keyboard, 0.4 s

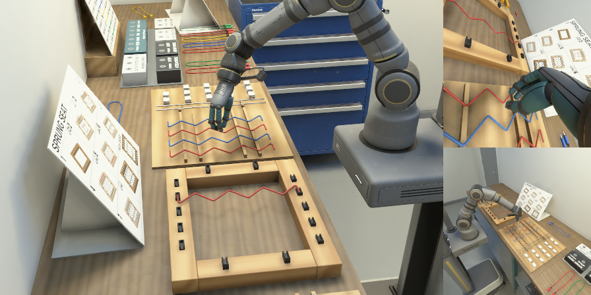R -14 657 1226, -2 100 -1, -57 -2 -82, 11, tips 13 28 105, 20 52 106, 5 51 106. Base. Camera 743, -1 51 86, 100 2 0

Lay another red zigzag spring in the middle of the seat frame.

> a9 f22 w62 l1 x1
